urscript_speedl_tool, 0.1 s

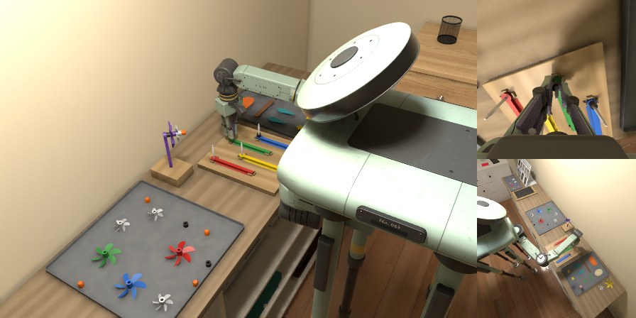R -78 977 1300, 0 100 0, 78 0 63, 14. Base. Camera 1041, -3 65 76, 100 5 0

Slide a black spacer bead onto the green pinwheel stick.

speedl(in_tool([0.006, -0.005, 0.047, 0.00, 0.00, 0.00]), a=5)
rq_move(255)
set_base([0.000, 0.000, 0.00])
